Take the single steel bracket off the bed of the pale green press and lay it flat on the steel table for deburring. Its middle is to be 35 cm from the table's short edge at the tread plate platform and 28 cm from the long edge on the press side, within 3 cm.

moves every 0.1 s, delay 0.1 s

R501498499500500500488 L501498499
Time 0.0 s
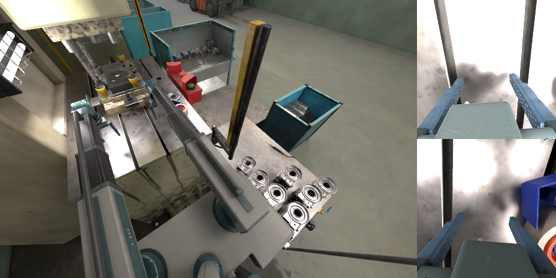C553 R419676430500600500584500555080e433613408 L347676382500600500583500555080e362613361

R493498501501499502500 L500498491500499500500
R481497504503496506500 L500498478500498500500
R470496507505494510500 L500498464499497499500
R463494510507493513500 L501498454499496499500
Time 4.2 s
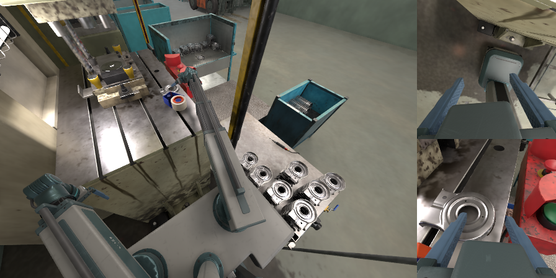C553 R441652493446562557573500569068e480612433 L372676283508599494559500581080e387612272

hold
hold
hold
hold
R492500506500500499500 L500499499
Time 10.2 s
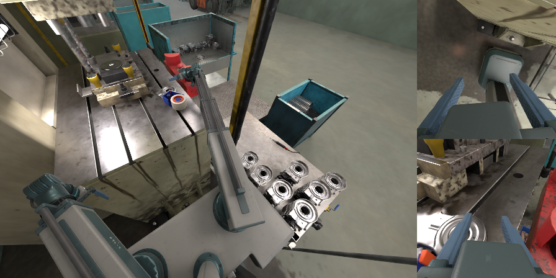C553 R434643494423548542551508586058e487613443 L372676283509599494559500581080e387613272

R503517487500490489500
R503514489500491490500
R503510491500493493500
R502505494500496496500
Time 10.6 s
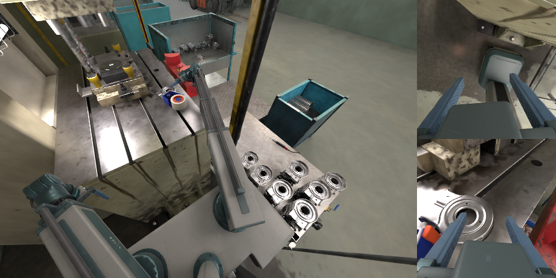C553 R435651489426559531539501592068e486613444 L372676283509599494559500581080e387613272

hold
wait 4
R500498498
hold
hold
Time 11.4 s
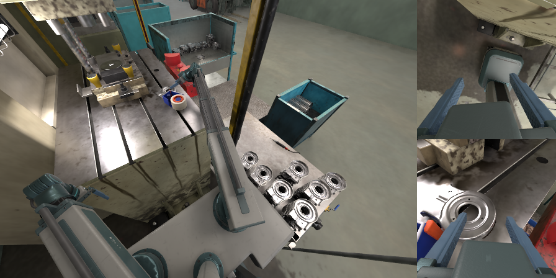C553 R435652488426561529537500593068e486613445 L372676283509599494559500581080e387613272

R499498500
R490500503500500499500
R480502506499500498500
R479505507498500497500
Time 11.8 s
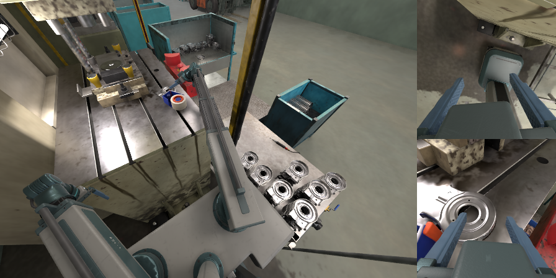C553 R433652489427562529537500593068e484613446 L371676283509599494559500581080e387613273

R485507505498500495500
R492509501498500493500
R498512499497500492500
R501511499497500492500
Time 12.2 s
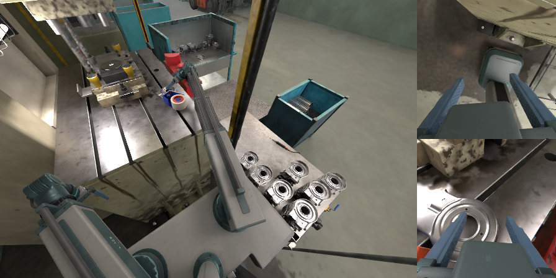C553 R426656492432568527537500593068e475613450 L372676283509599494559500581080e387613272

R501508499498500494500
R500505499499500496500
R500502499499500497500
R501500499
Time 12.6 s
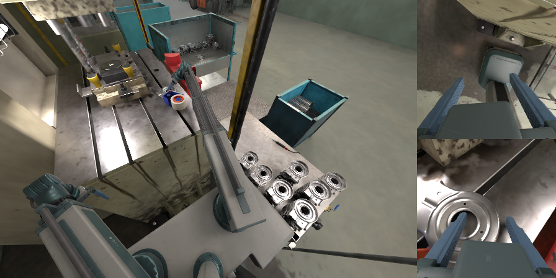C553 R426660492438575525537500593068e471613452 L372676283509599494559500581080e387613272

hold
R501498499
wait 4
R500499499 L500500499
R500500499 L500501499
R501501499 L501501499
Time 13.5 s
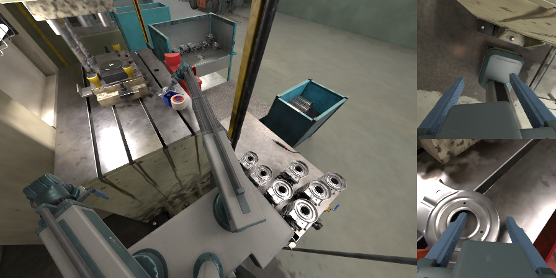C553 R427661492439576524537500593068e471613452 L372676283509599494559500581080e387613272

R500498499 L500499499
hold
hold
hold
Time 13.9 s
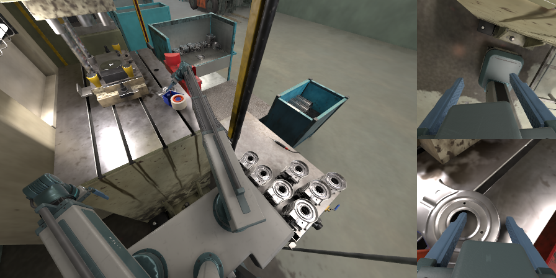C553 R426661492439576524537500593068e471613452 L371676283509599494559500581080e387613273

hold
R501498499500500500460
R501498499500500500460
R501498499500500500460
hold
R501498498500500500460
R500498498500500500460
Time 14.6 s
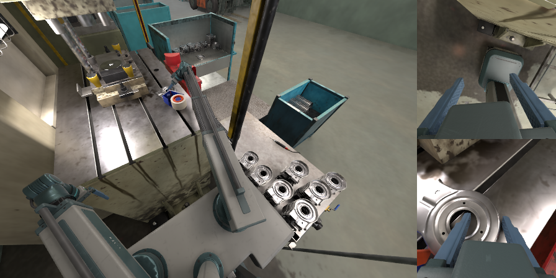C553 R427661492439576524537500593042e471613452 L371676283509599494559500581080e387613272

R500498499500500500490
R500498500500500500490
R500498500500500500490
hold
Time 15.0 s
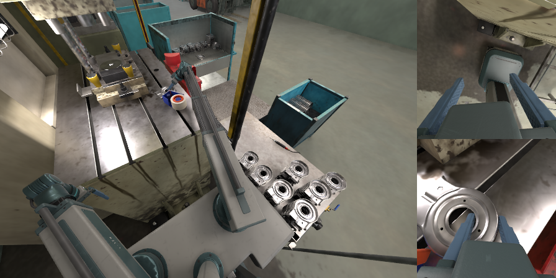C553 R426661492439576524537500593040e471613452 L371676283509599494559500581080e387613273

hold
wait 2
R501494500502500502500
R501489502503500506500
R502483503503499509500
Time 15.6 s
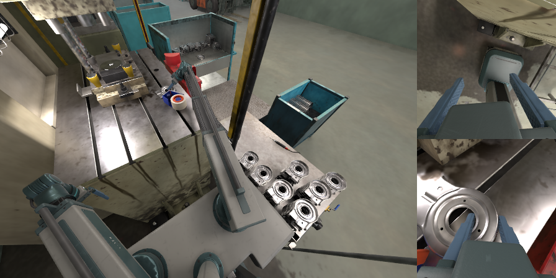C553 R427659492436573526537499593040e472613451 L371676283509599494559500581080e387613272

R502479505504499511500
R502476506504500512500
R502476507504500512500
R502479506502500510500
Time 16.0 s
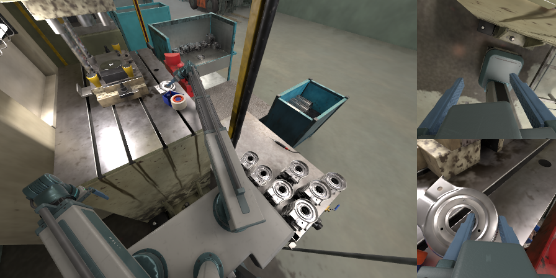C553 R427652495426561529536499593040e477613452 L371676283509599494559500581080e387613272

R502482503500501509500
R504481503500501510500
R505478504500501511500
R505480504500501509500
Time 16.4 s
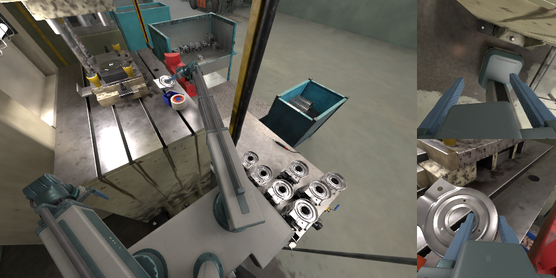C553 R429643498418547531537504593040e484613453 L371676283509599494559500581080e387613272

R504485502500501507500
R502490500
hold
hold
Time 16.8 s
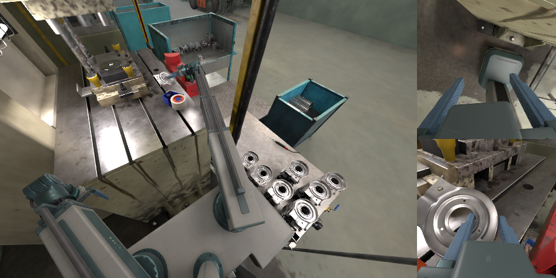C553 R430640499415542532538506592040e487613454 L371676283509599494559500581080e387613272

R501497498499500501500
hold
R501495498
R505488493500499505500
R510480485499498510500
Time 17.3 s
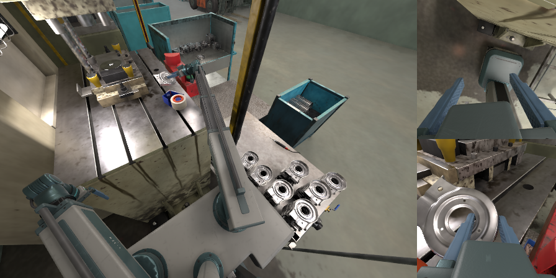C553 R430640499415542532538507592040e487613453 L371676283509599494559500581080e387613272

R512474471500496512500
R511473459502493512500
R509477451502492510500
R507482448503491507500
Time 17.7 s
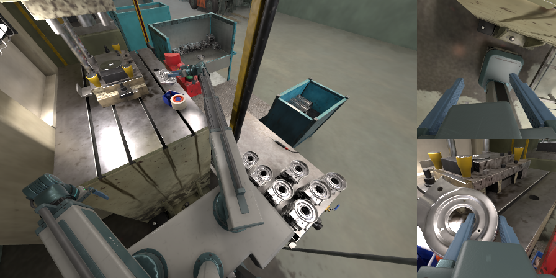C553 R434631487408528527530511595040e495613445 L371676283509599494559500581080e387613272

R505487446504491504500
R504491446503491503500
R504494445503490502500
R504497445504490500500
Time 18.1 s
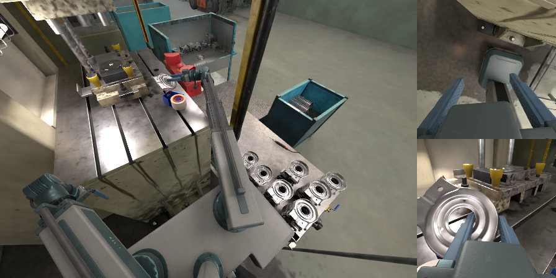C553 R436626461403519513515507599040e500613426 L371676283509599494559500581080e387613272

R504499446505491499500
R504501446505490499500
R505503446504490498500
R507506447504490497500
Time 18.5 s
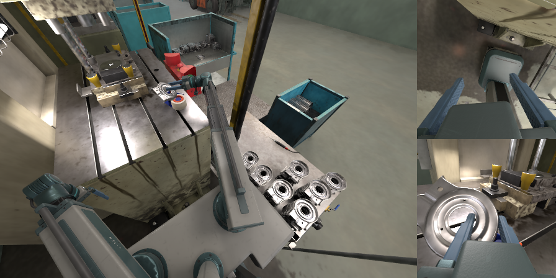C553 R437626441402520502502499600040e501613414 L371676283509599494559500581080e387613273

R509508447505490496500
R511511448506490495500
R512512449506490494500
R514513449505489494500
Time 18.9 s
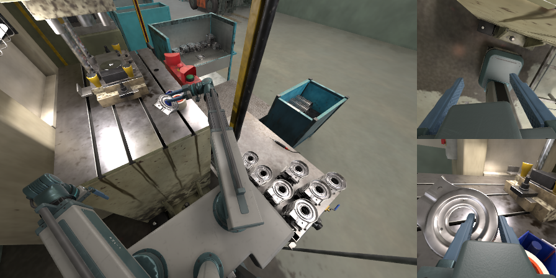C553 R441632415405529488484490598040e504613395 L371676283509599494559500581080e387613273

R516514449505489493500
R517516450505489493500
R519516451505489493500
R520516451505489493500
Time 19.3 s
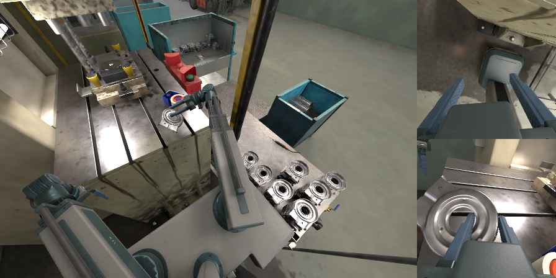C553 R447638395411539477469485594040e506613384 L371676283509599494559500581080e387613273

R522516452505489492500
R523516453504489492500 L501499499
R524515454504489492500
R526515454503489492500
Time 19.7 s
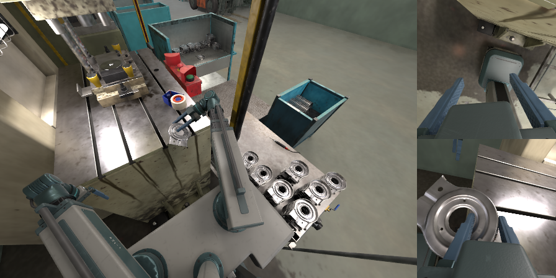C553 R456645374421551466452482586040e508613370 L371676283509599494559500581080e387613273

R527514454503489492500
R527512456502489492500
R522509464501491494500
R516506475501493495500
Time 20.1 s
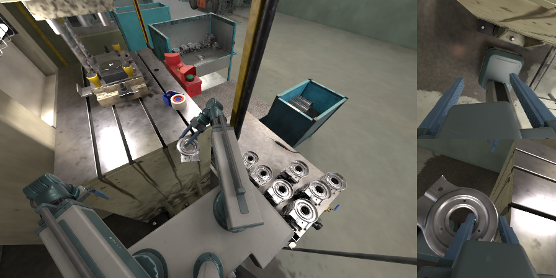C553 R468653352435562456435485574040e511613353 L371676284509599494559500581080e387613273

R509503487
R503500496
hold
hold
